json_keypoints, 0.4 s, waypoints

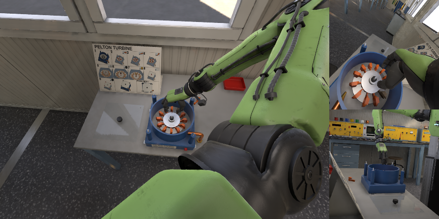R 374 -300 189, -2 5 -100, 73 68 1, 44, tips 15 17 124, 24 76 126, 6 76 125, -10 40 66. Base. Head -37 57. Camera 106 -42 765, 43 -33 -84, -61 -80 0
{"arm": {"points": [376.7, -305.7, 308.8, 350.4, -321.7, 188.5, 397.3, -278.4, 189.4], "thumb": [14.5, 17.5, 124.5], "index": [23.5, 76.3, 125.6], "middle": [5.9, 76.4, 125.4], "ring": [-9.8, 40.1, 66.0]}, "base": [0.0, 0.0, 0.000], "head": [-0.651, 1.001]}

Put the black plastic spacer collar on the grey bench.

{"arm": {"points": [373.1, -295.4, 309.8, 348.5, -315.8, 189.8, 397.5, -274.8, 189.8], "thumb": [14.6, 17.6, 124.5], "index": [23.6, 75.7, 125.6], "middle": [5.9, 77.0, 125.4], "ring": [-9.8, 40.7, 65.5]}, "base": [0.1, 0.0, -0.001]}
